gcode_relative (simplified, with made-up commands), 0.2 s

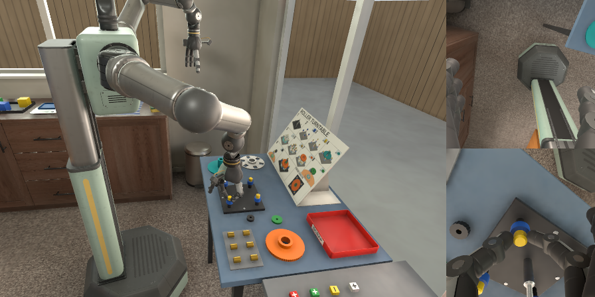R 394 -357 66, 0 0 -100, -50 87 0, 14, tips 0 -17 145, 23 78 145, 0 15 147, -23 85 142. L 421 269 415, 0 0 -100, 0 -100 0, 126, tips 0 76 145, 23 -74 147, 0 -74 147, -23 -74 147. Base. Camera 91 -1064 696, 31 82 -48, 94 -34 4

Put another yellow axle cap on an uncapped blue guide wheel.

T1 G91 G1 X-0.1 Y-0.1 Z3.0 A0.0 B0.0 C0.0 S16.3
T1 M100 (thumb) 0.0 -2.4 0.1
T1 M100 (index) 0.0 1.0 -0.5
T1 M100 (middle) 0.0 2.4 0.2
